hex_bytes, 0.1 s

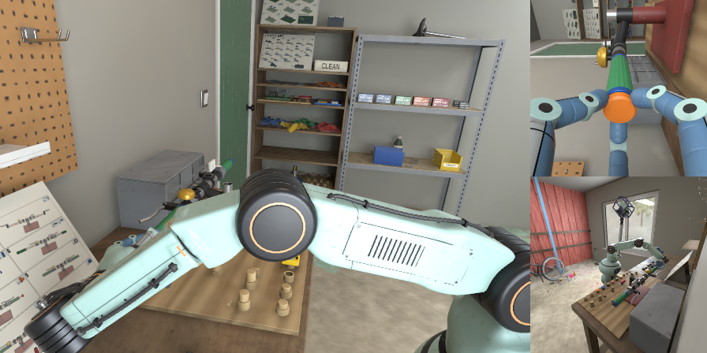R -225 382 632, 19 0 98, -50 86 10, 25, tips 0 -19 146, 18 11 146, -18 10 146. Base. Camera 1410, 2 34 94, 100 -5 0

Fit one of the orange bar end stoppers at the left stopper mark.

8007FF826800800800EE98008177F07E77F47E08167F37E5800800800
